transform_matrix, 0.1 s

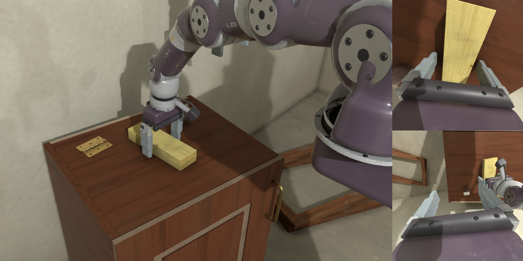R 501 -124 273, 0 0 -100, 0 100 0, 94. L 577 44 23, 7 0 -100, 0 100 0, 94. Camera -34 619 628, 54 -63 -56, -74 -67 3
right matrix: -1.000 0.000 -0.002 0.501 0.000 1.000 0.000 -0.124 0.002 0.000 -1.000 0.273; gripper: 0.094
left matrix: -0.998 0.001 0.067 0.577 0.001 1.000 -0.001 0.044 -0.067 -0.001 -0.998 0.023; gripper: 0.094

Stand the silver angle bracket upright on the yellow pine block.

right matrix: -1.000 0.000 -0.001 0.501 0.000 1.000 0.000 -0.124 0.001 0.000 -1.000 0.273
left matrix: -0.998 0.001 0.069 0.577 0.001 1.000 -0.001 0.043 -0.069 -0.001 -0.998 0.038
